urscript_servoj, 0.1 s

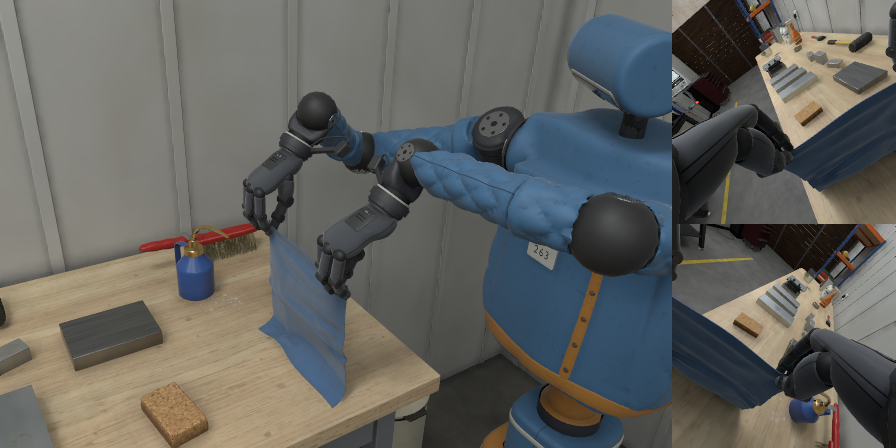R joints 51 61 -23 116 60 -93 32, 500 -365 231, 1 0 -100, 100 3 1, 0, tips 17 43 122, 24 56 124, 6 54 123, -13 51 121. L joints 107 -6 -94 84 -115 83 -84, 498 -147 232, 3 -10 -99, -100 -1 -3, 0, tips 17 -44 122, 24 -56 125, 6 -54 124, -13 -51 121. Torso joints 414. Camera 951 518 742, -50 -74 -45, -84 54 3
servoj([0.8848, 1.0622, -0.3938, 2.0277, 1.0506, -1.6166, 0.5595]) # right
rq_move(255) # right
set_thumb([0.017, 0.043, 0.122]) # right
set_index([0.024, 0.056, 0.124]) # right
set_middle([0.006, 0.054, 0.123]) # right
set_ring([-0.013, 0.051, 0.121]) # right
servoj([1.8730, -0.1079, -1.6346, 1.4651, -2.0042, 1.4432, -1.4734]) # left
rq_move(255) # left
set_thumb([0.017, -0.044, 0.122]) # left
set_index([0.024, -0.056, 0.125]) # left
set_middle([0.006, -0.054, 0.124]) # left
set_ring([-0.013, -0.051, 0.121]) # left
set_torso([0.414])

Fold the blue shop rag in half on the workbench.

servoj([0.7259, 1.1800, -0.3476, 2.1401, 1.0799, -1.5120, 0.6270]) # right
set_thumb([0.019, 0.056, 0.116]) # right
set_index([0.023, 0.046, 0.120]) # right
set_middle([0.006, 0.052, 0.122]) # right
set_ring([-0.013, 0.052, 0.121]) # right
servoj([1.8015, -0.1045, -1.6155, 1.5686, -2.0801, 1.5125, -1.3921]) # left
set_thumb([0.019, -0.058, 0.116]) # left
set_index([0.023, -0.045, 0.121]) # left
set_middle([0.006, -0.050, 0.122]) # left
set_torso([0.413])
